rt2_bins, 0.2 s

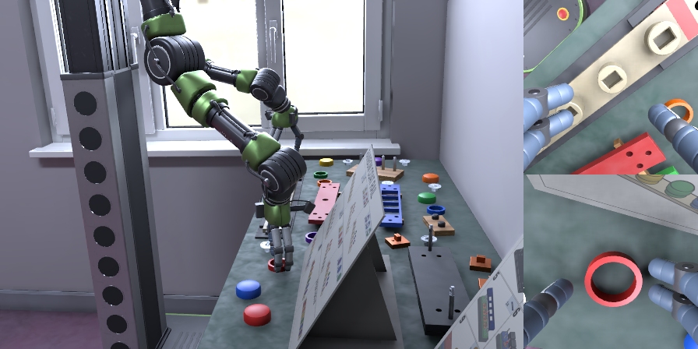R 391 -329 24, 0 0 -100, 34 -94 0, 60, tips 0 -39 146, 12 38 146, -12 38 146. L 357 216 118, 0 0 -100, 71 71 0, 59, tips 0 39 146, 12 -37 146, -12 -37 146. Base. Camera 535 -1420 557, -15 94 -29, 99 14 -5

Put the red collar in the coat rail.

0 129 128 126 128 128 128 134 128 128 128 128 128 128 128 128 128 128 128 128 128 128 128 134 128 128 128 128 128 128 128 128 128 128 128 128
